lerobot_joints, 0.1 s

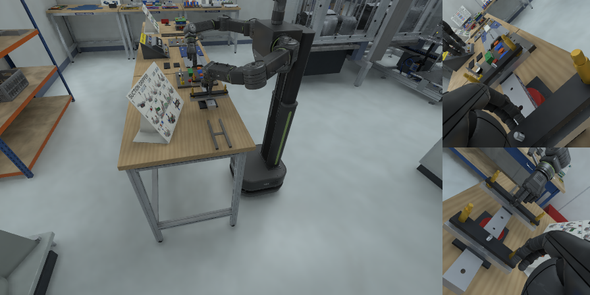R joints 85 65 -86 98 119 -68 -59, 485 -247 1072, 0 0 -100, 8 100 0, 51, tips 12 7 105, 19 71 105, 5 72 105, -9 34 55, -18 34 49. L joints 86 43 -101 109 102 -43 -33, 443 47 999, 1 -2 -100, -1 100 -2, 27, tips 13 -19 104, 19 -58 105, 6 -59 105, -9 -36 47, -18 -35 43. Torso joints 804. Base. Camera 655 1177 1595, -19 -71 -67, -97 23 2
{"right_j1.pos": 85.1, "right_j2.pos": 65.0, "right_j3.pos": -86.1, "right_j4.pos": 97.8, "right_j5.pos": 118.6, "right_j6.pos": -68.4, "right_j7.pos": -58.6, "right_grip.pos": 64, "right_thumb_x.pos": 12.3, "right_thumb_y.pos": 7.4, "right_thumb_z.pos": 104.6, "right_index_x.pos": 19.4, "right_index_y.pos": 71.3, "right_index_z.pos": 105.3, "right_middle_x.pos": 5.2, "right_middle_y.pos": 71.5, "right_middle_z.pos": 105.4, "right_ring_x.pos": -8.7, "right_ring_y.pos": 34.1, "right_ring_z.pos": 55.3, "right_little_x.pos": -18.4, "right_little_y.pos": 33.9, "right_little_z.pos": 48.9, "left_j1.pos": 85.5, "left_j2.pos": 43.1, "left_j3.pos": -101.0, "left_j4.pos": 109.0, "left_j5.pos": 101.5, "left_j6.pos": -43.1, "left_j7.pos": -32.6, "left_grip.pos": 34, "left_thumb_x.pos": 12.8, "left_thumb_y.pos": -18.7, "left_thumb_z.pos": 104.4, "left_index_x.pos": 19.5, "left_index_y.pos": -58.5, "left_index_z.pos": 105.5, "left_middle_x.pos": 5.6, "left_middle_y.pos": -58.7, "left_middle_z.pos": 105.2, "left_ring_x.pos": -8.9, "left_ring_y.pos": -36.2, "left_ring_z.pos": 47.2, "left_little_x.pos": -18.2, "left_little_y.pos": -35.2, "left_little_z.pos": 42.8, "t1.pos": 804.3, "forward.pos": 0.0, "left.pos": 0.0, "turn_left.pos": 0.0}

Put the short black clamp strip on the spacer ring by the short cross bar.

{"right_j1.pos": 85.1, "right_j2.pos": 65.0, "right_j3.pos": -86.1, "right_j4.pos": 97.8, "right_j5.pos": 118.6, "right_j6.pos": -68.3, "right_j7.pos": -58.6, "right_grip.pos": 64, "right_thumb_x.pos": 12.2, "right_thumb_y.pos": 7.7, "right_thumb_z.pos": 104.6, "right_index_x.pos": 19.3, "right_index_y.pos": 71.5, "right_index_z.pos": 105.3, "right_middle_x.pos": 5.2, "right_middle_y.pos": 71.0, "right_middle_z.pos": 105.4, "right_ring_x.pos": -8.7, "right_ring_y.pos": 34.2, "right_ring_z.pos": 55.4, "right_little_x.pos": -18.3, "right_little_y.pos": 33.9, "right_little_z.pos": 49.0, "left_j1.pos": 85.5, "left_j2.pos": 43.2, "left_j3.pos": -101.0, "left_j4.pos": 109.1, "left_j5.pos": 101.5, "left_j6.pos": -43.1, "left_j7.pos": -32.6, "left_grip.pos": 15, "left_thumb_x.pos": 13.8, "left_thumb_y.pos": -29.7, "left_thumb_z.pos": 102.0, "left_index_x.pos": 19.1, "left_index_y.pos": -52.5, "left_index_z.pos": 104.0, "left_middle_x.pos": 5.5, "left_middle_y.pos": -54.1, "left_middle_z.pos": 103.7, "left_ring_x.pos": -9.1, "left_ring_y.pos": -36.5, "left_ring_z.pos": 47.1, "left_little_x.pos": -17.9, "left_little_y.pos": -35.2, "left_little_z.pos": 42.7, "t1.pos": 804.4, "forward.pos": 0.0, "left.pos": 0.0, "turn_left.pos": 0.0}
